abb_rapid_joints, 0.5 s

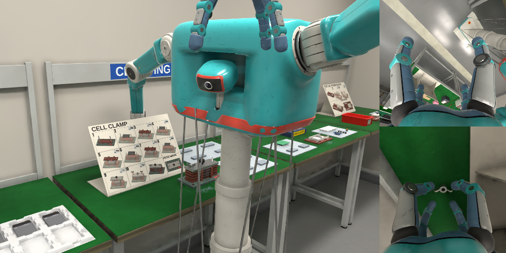R joints -7 75 -103 52 43 30 20, -90 -719 40, 1 -1 -100, 84 54 0, 46, tips 0 -30 123, 30 0 124, 0 30 123, -29 0 123. L joints 88 73 -51 96 -73 115 -42, 427 336 615, 0 0 -100, 0 -100 0, 126, tips 0 73 123, 73 0 123, 0 -73 123, -73 0 123. Torso joints 680. Base. Camera 778 636 614, -65 -72 -25, -75 67 2
T_ROB_R: MoveAbsJ [-6.7,75.3,-103.5,51.7,42.9,29.6,20.0], vmax, fine, tool0;
T_ROB_R: g_MoveTo 46.0;
T_ROB_R: Set_thumb [0.0,-29.7,122.8];
T_ROB_R: Set_index [30.0,0.0,123.5];
T_ROB_R: Set_middle [0.0,29.7,123.1];
T_ROB_R: Set_ring [-29.5,0.0,123.0];
T_ROB_L: MoveAbsJ [87.7,73.0,-50.9,95.9,-72.7,115.1,-41.9], vmax, fine, tool0;
T_ROB_L: g_MoveTo 126.1;
T_ROB_L: Set_thumb [0.0,72.7,123.1];
T_ROB_L: Set_index [72.8,0.0,123.1];
T_ROB_L: Set_middle [0.0,-72.8,123.1];
T_ROB_L: Set_ring [-72.8,0.0,123.1];
Set_torso [679.6];
Set_base [0.0,0.0,0.0];

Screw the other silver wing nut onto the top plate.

T_ROB_R: MoveAbsJ [-6.5,69.1,-105.0,42.5,41.4,31.9,24.2], vmax, fine, tool0;
T_ROB_R: g_MoveTo 46.1;
T_ROB_R: Set_thumb [0.0,-29.8,122.7];
T_ROB_R: Set_middle [0.0,29.2,123.0];
T_ROB_R: Set_ring [-29.1,0.0,123.0];
Set_base [0.1,0.0,0.0];
